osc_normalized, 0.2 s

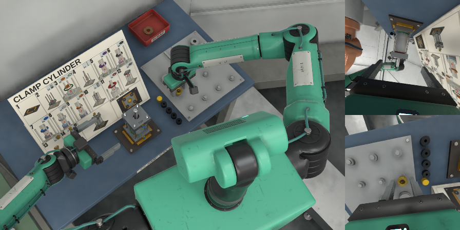R 550 -184 34, 0 -1 -100, -21 98 -1, 41. L 464 134 138, 26 -94 -21, 96 26 0, 110. Base. Camera -90 230 1436, 36 -22 -91, -46 -89 4

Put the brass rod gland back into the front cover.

[0.000, 0.000, 0.000, 0.000, 0.000, 0.000, 0.29, 0.000, 0.000, 0.000, 0.000, 0.000, 0.000, -0.99, 0.000, 0.000, 0.000]
